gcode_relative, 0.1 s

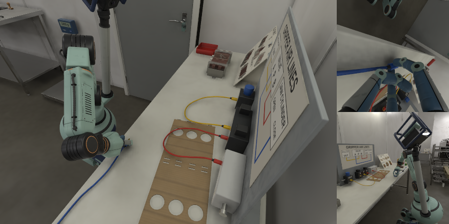R 332 -188 17, 0 67 -74, 1 74 67, 20, tips 0 29 102, 11 2 145, -14 3 146. Base. Camera 678 -542 618, -29 68 -67, 92 40 1

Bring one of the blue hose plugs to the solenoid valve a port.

G91 G1 X8.1 Y6.5 Z20.2 A0.0 B-0.4 C-3.1 S5.5
